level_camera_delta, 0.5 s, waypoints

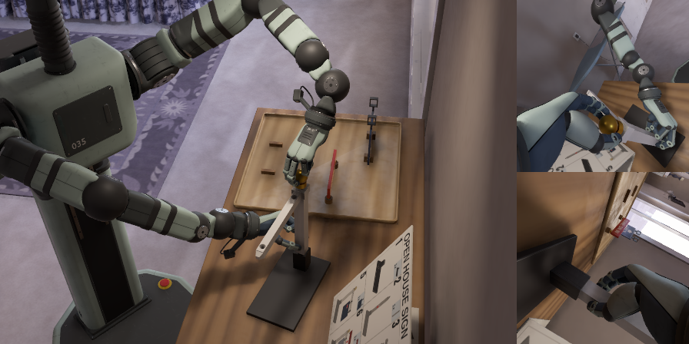R 41 1083 1015, 81 42 -41, 45 0 89, 19, tips 13 23 104, 20 54 106, 5 54 106, -9 36 47. L 43 871 1012, -1 100 1, 60 0 80, 34, tips 14 -16 104, 20 -63 105, 5 -62 105, -8 -34 50. Base. Camera 1918, -3 65 76, 100 5 0

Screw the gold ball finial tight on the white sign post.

R500500499500500500485t501516495i499491497m499491497r500500500 L500500499501375499504t499502500i500498500m500498500r500500504 B500500500
